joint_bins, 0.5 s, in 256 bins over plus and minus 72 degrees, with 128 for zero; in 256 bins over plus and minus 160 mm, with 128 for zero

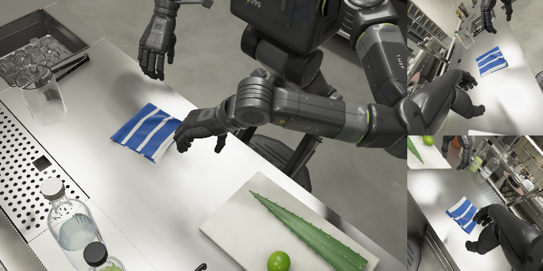R joints 68 48 -63 141 55 -89 60, 348 -109 135, 0 0 -100, 91 41 0, 52, tips 14 13 124, 21 80 126, 4 80 126, -13 81 122, -28 83 109. L joints 78 52 -72 106 94 -64 -16, 454 147 135, 0 -1 -100, -40 92 0, 52, tips 15 -13 125, 21 -80 125, 4 -80 125, -13 -81 122, -28 -82 109. Torso joints 341. Camera 850 549 862, -44 -45 -78, -72 70 0

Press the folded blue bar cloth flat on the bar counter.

done
